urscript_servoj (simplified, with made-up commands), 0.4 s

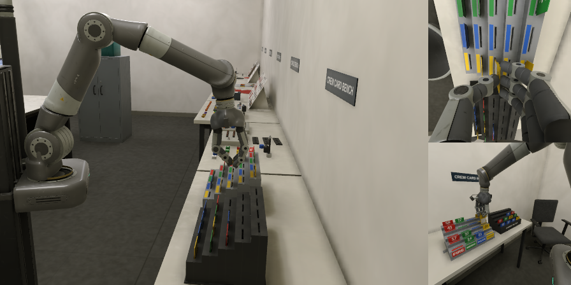R joints 15 20 6 95 -22 66 -5, 638 -107 185, 16 -6 -99, 93 -33 17, 0, tips 0 -12 175, 30 9 178, 0 9 177, -30 9 177. Torso joints 655. Base. Camera 248 -1273 567, 26 93 -26, 97 -26 2
servoj([0.2550, 0.3490, 0.1064, 1.6568, -0.3915, 1.1437, -0.0873])
rq_move(255)
set_thumb([0.000, -0.012, 0.175])
set_index([0.030, 0.009, 0.178])
set_middle([0.000, 0.009, 0.177])
set_ring([-0.030, 0.009, 0.177])
set_torso([0.655])
set_base([0.000, 0.000, 0.0000])

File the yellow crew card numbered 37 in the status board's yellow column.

servoj([0.2529, 0.3610, 0.1034, 1.6661, -0.3857, 1.1177, -0.0688])
set_thumb([0.000, -0.002, 0.171])
set_index([0.030, 0.004, 0.176])
set_middle([0.000, 0.003, 0.175])
set_ring([-0.030, 0.005, 0.176])
set_base([0.000, 0.000, 0.0002])
